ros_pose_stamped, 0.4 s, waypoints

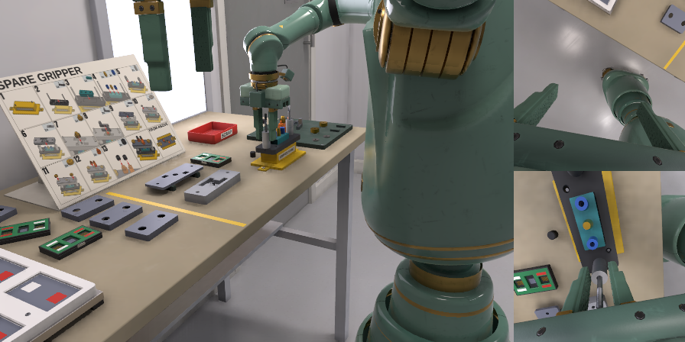R 401 -251 73, 0 -1 -100, -96 27 -1, 26. L 338 334 323, 0 0 -100, 0 -100 0, 110. Base. Camera 118 826 400, 26 -90 -35, -96 -26 -4
right_pose: {position: {x: 0.4008, y: -0.2510, z: 0.0727}, orientation: {x: 0.606, y: -0.796, z: 0.005, w: 0.001}}
right_gripper: {position: 0.0256}
left_pose: {position: {x: 0.3379, y: 0.3342, z: 0.3229}, orientation: {x: -1.000, y: 0.000, z: 0.000, w: 0.000}}
left_gripper: {position: 0.1100}
base: {forward: 0.0000, left: 0.0000, turn_left: 0.000}

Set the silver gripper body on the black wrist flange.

right_pose: {position: {x: 0.4002, y: -0.2513, z: 0.0892}, orientation: {x: 0.606, y: -0.796, z: 0.006, w: 0.001}}
base: {forward: 0.0000, left: 0.0001, turn_left: 0.000}
